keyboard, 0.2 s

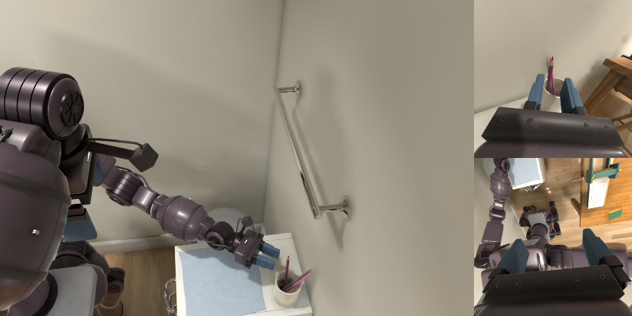R -210 446 334, 0 100 0, 14 0 -99, 94. L 109 1033 569, 89 -3 -45, -45 -5 -89, 31. Camera 1173, 0 73 68, 100 -1 0

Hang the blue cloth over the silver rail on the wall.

L> a14 r4 w6
